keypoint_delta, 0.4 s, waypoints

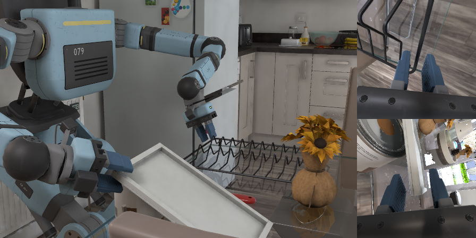R -112 295 794, 84 33 43, 44 -87 -20, 40. L 98 402 1439, 38 91 -18, -82 42 39, 22. Camera 1201, 0 23 97, 100 0 0

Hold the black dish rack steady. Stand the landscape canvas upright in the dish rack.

R519508510500499501500499501 L506514496500500500500500500
